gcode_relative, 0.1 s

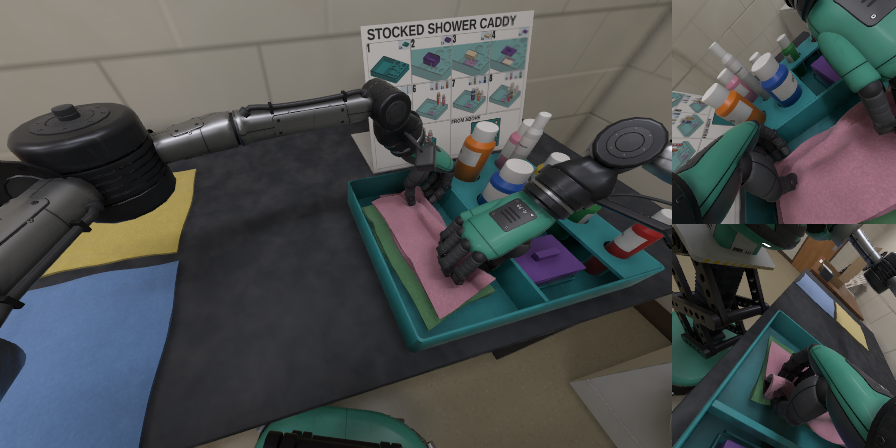R 389 -178 37, 0 0 -100, -35 94 0, 29, tips 15 25 124, 21 68 125, 4 69 125, -13 69 122, -28 71 109. L 552 -123 40, 0 0 -100, -35 94 0, 27, tips 15 -26 124, 21 -68 125, 4 -68 125, -12 -68 122, -27 -70 109. Base. Head 6 37. Camera 180 9 388, 64 8 -77, 10 -100 -2

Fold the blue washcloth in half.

T1 G91 G1 X0.1 Y-0.1 Z9.3 A0.0 B0.0 C0.0 S28.4
T2 G91 G1 X0.1 Y0.0 Z8.3 A0.0 B0.0 C0.0 S27.2
